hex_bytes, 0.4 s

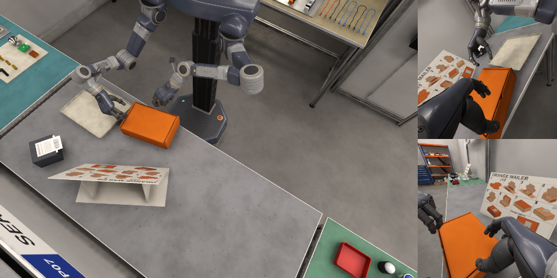R -363 1025 638, 58 81 12, 27 -5 -96, 56, tips 15 10 124, 23 81 126, 6 82 125, -10 40 66, -21 39 60. L -172 1026 698, -7 100 1, 88 5 48, 60, tips 15 -8 125, 24 -82 126, 6 -84 126, -10 -40 67, -21 -39 59. Base. Camera 1183, 5 90 43, 100 -5 0

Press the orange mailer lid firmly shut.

87677889397B5B3424AC080086B80080179B8018007A28038008008008008008006157CE8497B4800CA3A357FF779801802861801800871801800800800800800800800800800
